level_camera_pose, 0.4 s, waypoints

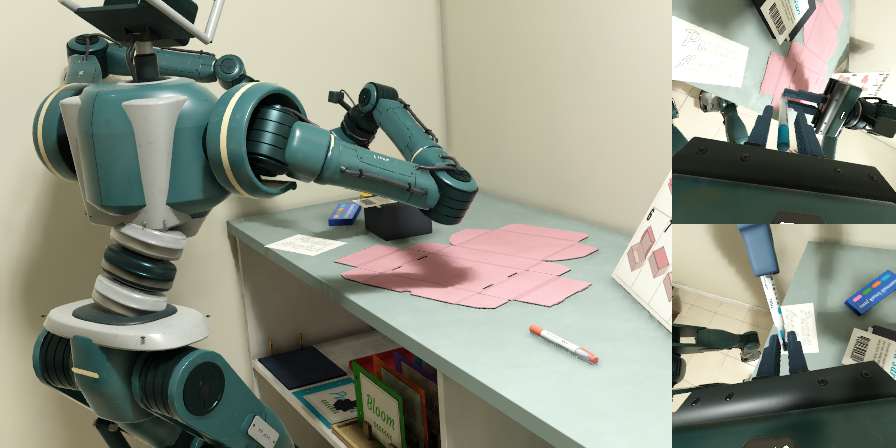R -57 373 1853, -57 71 41, 58 -1 82, 12. L -113 316 1896, 58 71 -40, 58 -71 -40, 32. Base. Camera 1338, -2 25 97, 100 8 0
R486593713443571541558499582012 L472579724558571460558429460032 B500500500

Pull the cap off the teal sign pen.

R486593713443571541558499582000 L473580723558570460558429460032
